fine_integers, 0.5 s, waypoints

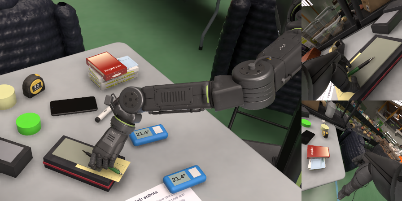R 566 -47 301, 0 0 -100, 100 0 0, 81, tips 13 -10 103, 18 89 104, 3 89 105, -11 90 102, -24 88 86. L 586 560 43, 11 -5 -99, -41 -91 0, 17, tips 14 -19 90, 14 -60 91, 5 -37 62, -8 -35 54, -18 -33 50. Camera 378 1234 817, 10 -78 -62, -98 -17 6
56629,-4698,30066,-22219,-22205,30,8060,1253,-1027,10332,1775,8898,10428,330,8947,10526,-1055,8989,10218,-2367,8784,8577,58615,56020,4297,30381,-6495,1861,1683,1356,-1859,8985,1414,-5952,9135,528,-3652,6197,-815,-3485,5433,-1813,-3278,4980

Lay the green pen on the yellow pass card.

56600,-4696,30082,-22214,-22204,2,8060,1253,-1026,10332,1776,8898,10428,330,8947,10526,-1056,8989,10218,-2367,8783,8577,54651,53460,11826,30383,-6478,1855,1707,1345,-1839,8983,1426,-5908,9146,529,-3685,6134,-809,-3387,5495,-1798,-3312,5002
